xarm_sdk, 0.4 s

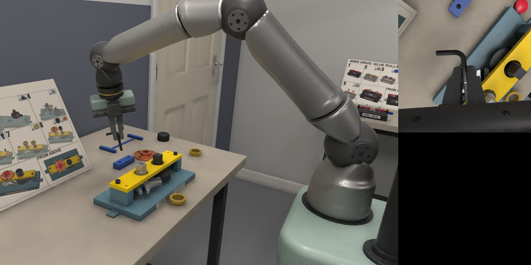R 632 84 1011, -2 -20 -98, -72 -68 15, 6. Camera 52 833 1360, 38 -86 -33, -90 -43 8
arm.set_servo_cartesian([631.6, 83.9, 1010.9, 171.2, -7.4, -45.7])
arm.set_gripper_position(46)

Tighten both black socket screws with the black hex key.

arm.set_servo_cartesian([651.7, 104.9, 1010.9, 179.7, 0.2, -55.2])
arm.set_gripper_position(0)
